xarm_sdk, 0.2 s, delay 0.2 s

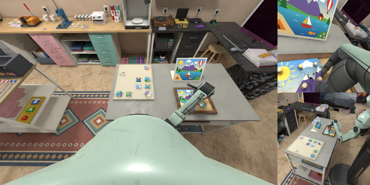R 524 -498 55, 0 1 -100, 69 -72 0, 14, tips 20 33 149, 20 80 151, 8 52 90, -14 48 80. Base. Head 0 57. Camera 99 -18 754, 54 1 -84, 0 -100 -1
arm.set_servo_cartesian([523.5, -498.0, 54.6, -180.0, -0.4, 44.0])
arm.set_gripper_position(104)
arm.move_thumb(19.6, 32.8, 149.1)
arm.move_index(20.1, 80.1, 150.5)
arm.move_middle(8.2, 52.0, 89.6)
arm.move_ring(-13.6, 48.1, 79.6)
base.move(0.0, 0.0, 0.0)
head.move(0.0, 57.3)

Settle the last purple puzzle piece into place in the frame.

arm.set_servo_cartesian([523.6, -498.3, 46.5, -180.1, -0.4, 44.1])
arm.move_thumb(19.4, 32.1, 148.8)
arm.move_index(19.6, 79.3, 150.3)
arm.move_middle(8.1, 52.3, 89.1)
arm.move_ring(-13.7, 48.9, 78.9)
base.move(-0.1, 0.0, 0.0)
